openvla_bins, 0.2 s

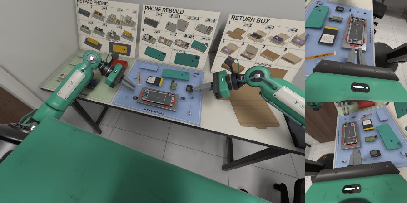R 201 -55 574, -78 15 60, 27 -79 55, 0. L -97 -71 631, 77 53 36, -28 78 -56, 9. Base. Camera 533, 0 -58 -81

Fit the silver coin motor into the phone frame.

128 128 128 128 128 128 0 156 122 133 128 128 128 21 128 128 128
